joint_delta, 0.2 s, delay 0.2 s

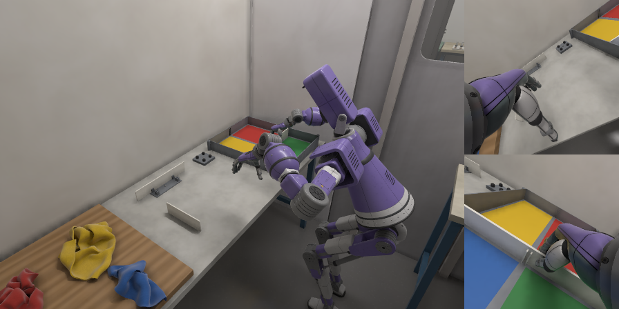R joints 85 67 -55 106 63 -53 37, 573 -272 853, 6 19 -98, 99 9 8, 0, tips 15 39 124, 21 53 125, 6 52 125, -12 50 122. L joints 86 100 -28 134 89 -75 41, 398 329 1023, 0 0 -100, -100 0 0, 96, tips 15 12 123, 21 -106 124, 4 -106 125, -13 -107 122. Torso joints 330. Base. Camera -144 1218 1760, 49 -70 -52, -82 -57 -2

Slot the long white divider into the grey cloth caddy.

R495498498498497503501501t500499500i500501500m500501500r500501500 L500499501500500499500500 B500500500
